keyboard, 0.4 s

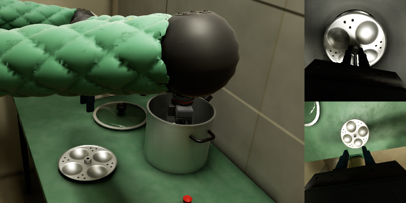R -150 484 892, 0 100 0, 48 0 -88, 42. L 132 625 982, -1 100 0, 10 0 -99, 20. Base. Camera 1485, 3 46 89, 100 -7 0

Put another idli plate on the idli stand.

L> z22
